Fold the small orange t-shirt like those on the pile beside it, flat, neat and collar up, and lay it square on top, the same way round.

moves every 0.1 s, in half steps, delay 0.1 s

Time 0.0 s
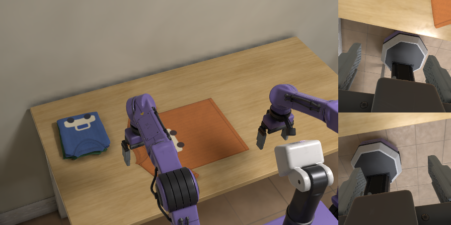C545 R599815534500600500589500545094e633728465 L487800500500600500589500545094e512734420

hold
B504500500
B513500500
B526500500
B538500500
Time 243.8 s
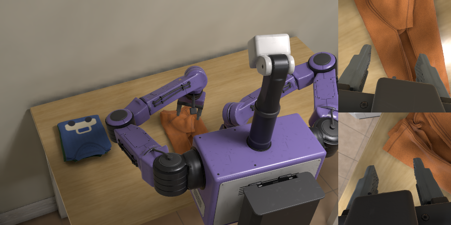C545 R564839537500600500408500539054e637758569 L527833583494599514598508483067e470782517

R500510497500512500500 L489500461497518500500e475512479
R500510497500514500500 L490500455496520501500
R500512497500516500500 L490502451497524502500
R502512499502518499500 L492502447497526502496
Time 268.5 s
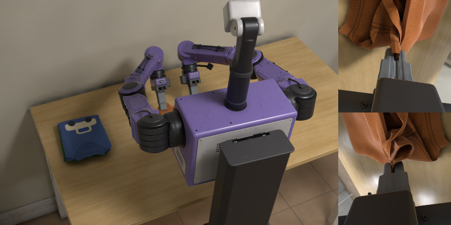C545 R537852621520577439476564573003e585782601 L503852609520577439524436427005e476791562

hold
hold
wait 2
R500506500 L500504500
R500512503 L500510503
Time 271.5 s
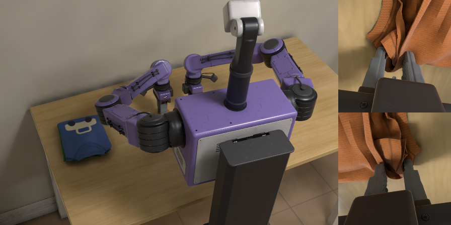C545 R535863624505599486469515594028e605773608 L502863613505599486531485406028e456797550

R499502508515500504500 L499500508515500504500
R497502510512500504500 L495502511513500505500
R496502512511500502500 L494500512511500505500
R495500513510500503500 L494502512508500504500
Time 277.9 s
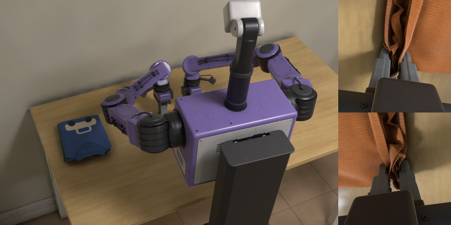C545 R535867623508597475469526591017e601778607 L503867612509596475531473409017e461798553

R503504493 L503504490
R504506495499500498494 L501504492498500501495
R504506495 L503504493
R504506495502500499495 L501506494500500500495
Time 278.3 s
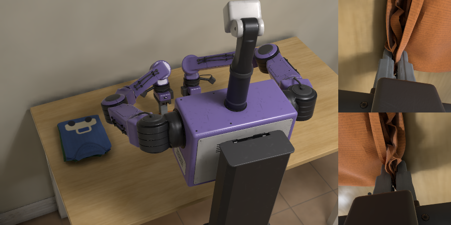C545 R535866621509596472469530590010e600779606 L504866611509596472531471409009e461798553

R504506495502500499495
R503506498502500499495
R503508498499500498500
R503508500
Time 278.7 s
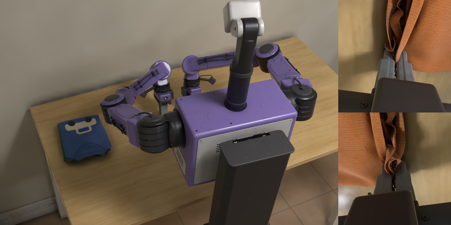C545 R535866621509596473469529591009e601778607 L504866610510596473531471409007e461798552

hold
hold
hold
R503500498 L500500497
R503492498 L500492497
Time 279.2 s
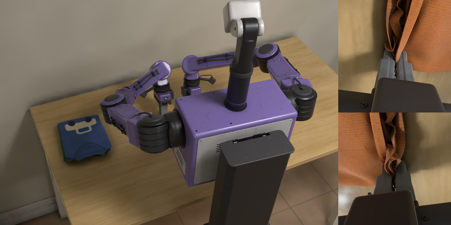C545 R535866621509596472469529591009e600778607 L504866610510596473531471409007e461798552

R503484498 L500486497
R503480498 L500480497e496496498
R502474496502500499500e512486504 L499472496e493494497
R502468496 L501468494
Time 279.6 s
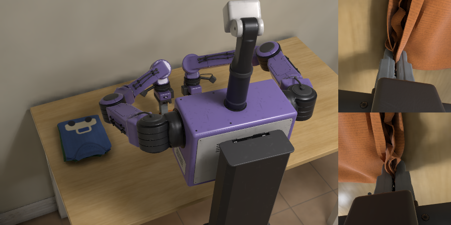C545 R536864620509596472469529591008e601776607 L504864610510596473531471409007e460797552

R501464494503500500500 L501464494501500502500
R503460493 L504460492
R503456490501500502500 L503456490503500500500
R505450489503500500500 L504452488503500500500
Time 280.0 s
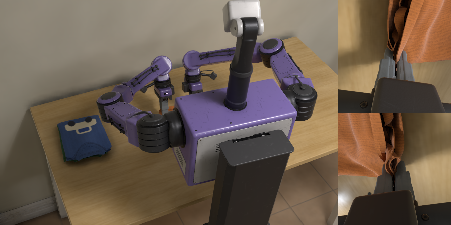C545 R536858620509596474469528591008e604773608 L504858609509596473531472409007e458794552

R507446483504500502500 L504448482504502502500e477480492
R508442477506500501500 L507442478507502503500e473476490
R509438471507500503500 L510438473507500503500e472474488
R510436469510500503500 L510436469510500503500e471472486
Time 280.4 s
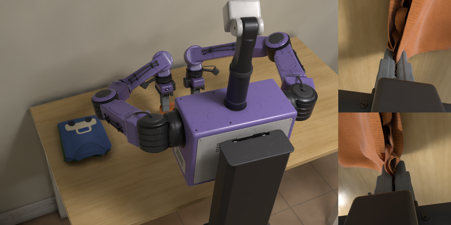C545 R537849617508597476469525592008e608766608 L505849606508597476531475408007e453791550

R513436466510500503500e539456497 L510438466510500503500
R512438465510500503500e538458495 L512438465511500505500
R513440464512500504500e537460493 L513440464511500505500
R513442464512500504500 L513442464511500505500
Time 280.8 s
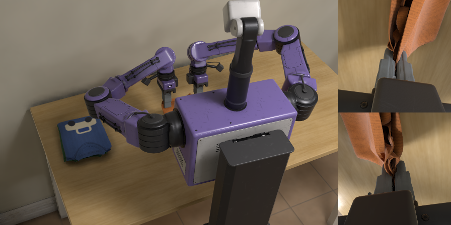C545 R539838611506598482469519593008e614758608 L507838601506598483531482407007e448786548

R513446464512500504500 L513446464512500504500
R512448465512500504500 L510446466512500504500
R509448471511500502500 L509448471511500505500
R507448475510500503500 L507450475508500504500
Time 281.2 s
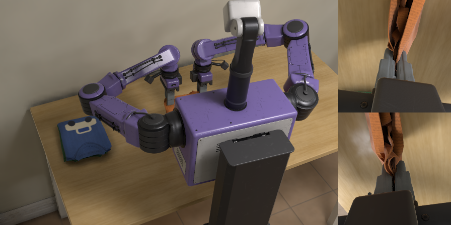C545 R541828605503599490468510594008e620751606 L509828595504599490532490406007e444780545

R506450481507500503500 L506450481508500504500e493470497
R506454484507500503500 L506452484507500503500e496476498
R505456487507500503500e513478491 L505454487507500503500
R505458489e513480491 L504458488
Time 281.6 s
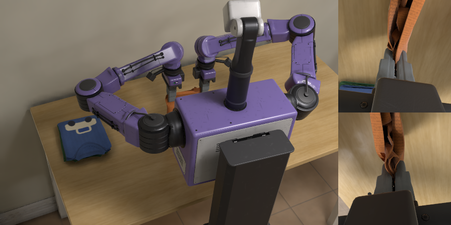C545 R542820601501600495468505595008e623744604 L510820591501600496532496405007e442774544

R503460490506500501500e509484491 L503462490504500502500
R503464493 L503464493504502502500
R502468496 L502468496
R502472496503500500500 L500472497503500500500
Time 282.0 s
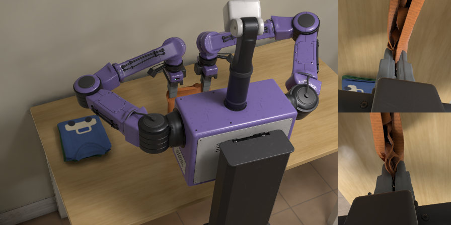C545 R543813600500600499468501595008e625741602 L511813589500600498532498405007e442770544

R500480497 L500480497
hold
hold
hold
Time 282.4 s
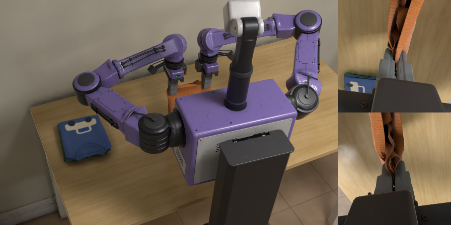C545 R543809599500600500468500595008e625739601 L511809589500600500532500405007e441767544

hold
hold
hold
hold
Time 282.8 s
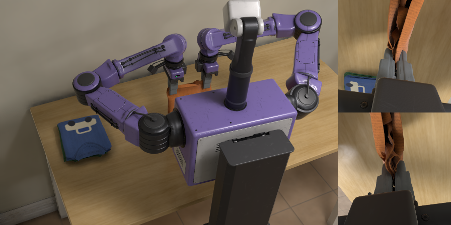C545 R543809599500600500468500595008e625739601 L511809589500600499532499405007e441767544

hold
hold
hold
hold
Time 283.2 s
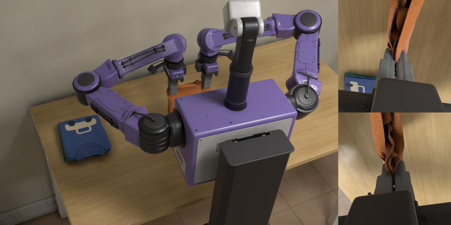C545 R543809599500600500468500595008e625739601 L511809589500600499532499405007e441767544

hold
hold
hold
hold
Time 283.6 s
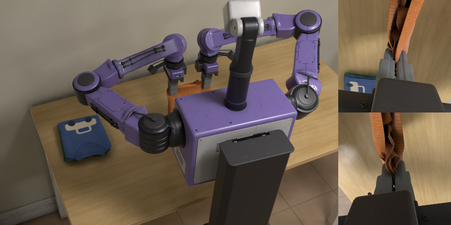C545 R543809599500600500468500595008e625739601 L511809589500600499532499405007e441767544

hold
hold
hold
hold
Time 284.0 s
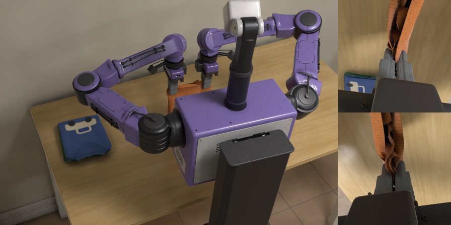C545 R543809599500600500468500595008e625739601 L511809589500600499532499405007e441767544

hold
hold
hold
B500500502
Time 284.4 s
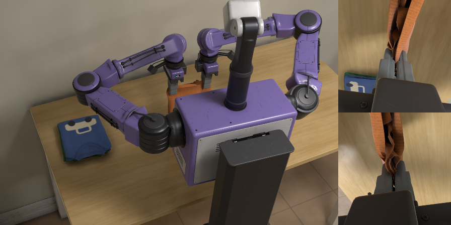C545 R543809599500600500468500595008e625739601 L511809589500600499532499405007e441767544

B500500510
L500500500 B500500523
B500500537
R496500498 L496500498 B500500549
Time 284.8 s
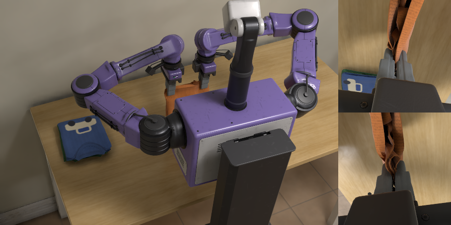C545 R539809598500600500464500593008e622739603 L508809587500600499536499407007e440767541

B500500559
B500500567
R499498498 L499500498 B500500573
R499498498501498502500 B500500577
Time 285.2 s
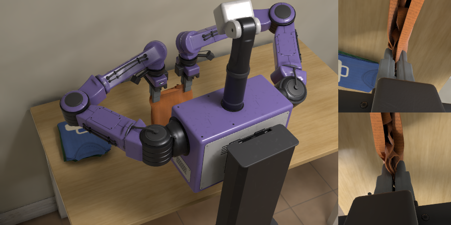C545 R521809593500600500449500586008e604739612 L493809576500600499552499414007e435767520

B500500579
B500500578
R500500500 B500500576
B500500571
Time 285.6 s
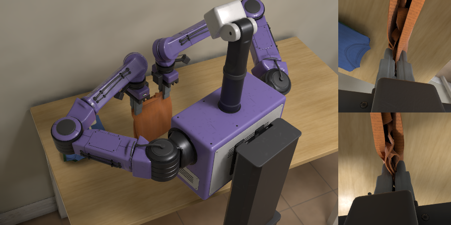C545 R501809581500600500430500571008e578738619 L477809558500600500570500428007e433767491

B500500563
B500500554
B500500543
B500500531
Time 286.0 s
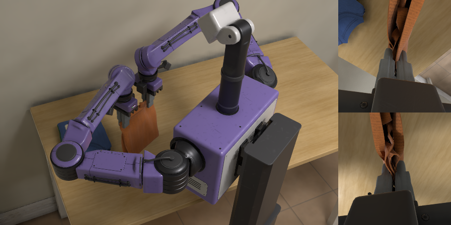C545 R487809570500600500418500558008e555739620 L468809543500600500581500442007e437767468

R502500503 B500500518
L502498503
hold
hold
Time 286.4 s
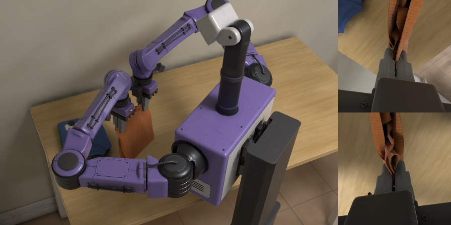C545 R484809566500600500416500554008e548739620 L466809538500600500584500446007e440767460

hold
R502498499
hold
hold
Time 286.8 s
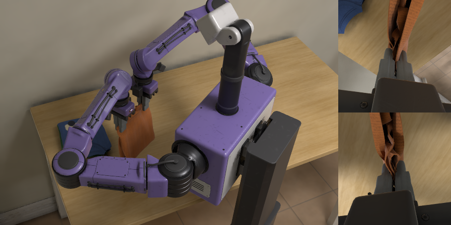C545 R485809567500600500416500554008e548739620 L466809539500600500584500445007e439767460

hold
R500500500
hold
L500500500
hold
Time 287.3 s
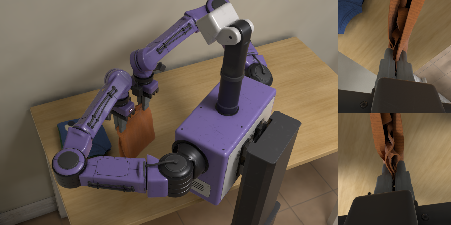C545 R485809567500600500416500554008e548739620 L466809539500600500584500445007e439767460

hold
R494498502500502500500 L492500503501502502500
R485498506501506502500 L481498508501504502500
R475498510501508502500 L469498515502508503500
R472498512502508503500 L464498518502508503500
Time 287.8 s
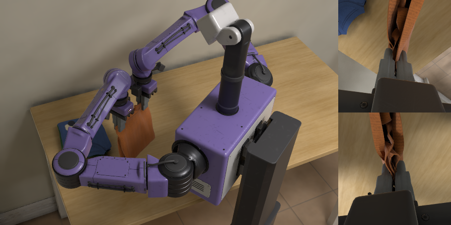C545 R483809567499600500417499556008e548738619 L465809540500600500583500444007e439767460

R469498515502508503500 L461498521502508503500
R469498515502508503500 L459498519502508503500e501510509
R464496515503508505500 L456498521502508503500e500514507
R464496515503510505500 L455498522503510505500e500514507
